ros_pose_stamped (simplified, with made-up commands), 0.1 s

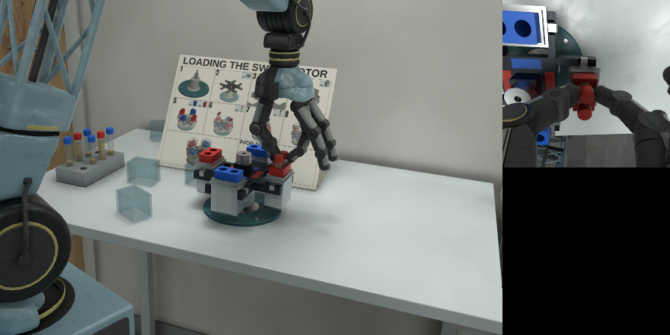R 638 -7 143, 1 -5 -100, 32 -94 5, 13, tips 0 -19 175, 30 94 176, 0 17 178, -30 95 176. Base. Camera -213 -663 514, 70 61 -36, 67 -74 3
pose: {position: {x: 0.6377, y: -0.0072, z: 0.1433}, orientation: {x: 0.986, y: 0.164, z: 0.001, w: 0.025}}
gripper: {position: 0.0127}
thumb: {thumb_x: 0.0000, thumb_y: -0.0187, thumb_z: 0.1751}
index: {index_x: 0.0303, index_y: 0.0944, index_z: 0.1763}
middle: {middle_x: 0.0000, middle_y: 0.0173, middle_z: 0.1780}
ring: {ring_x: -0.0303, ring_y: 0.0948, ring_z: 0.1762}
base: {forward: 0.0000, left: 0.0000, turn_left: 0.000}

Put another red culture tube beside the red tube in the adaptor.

pose: {position: {x: 0.6375, y: -0.0072, z: 0.1428}, orientation: {x: 0.986, y: 0.164, z: 0.001, w: 0.025}}
gripper: {position: 0.0159}
thumb: {thumb_x: 0.0000, thumb_y: -0.0198, thumb_z: 0.1751}
index: {index_x: 0.0303, index_y: 0.0940, index_z: 0.1765}
middle: {middle_x: 0.0000, middle_y: 0.0195, middle_z: 0.1785}
ring: {ring_x: -0.0303, ring_y: 0.0952, ring_z: 0.1760}
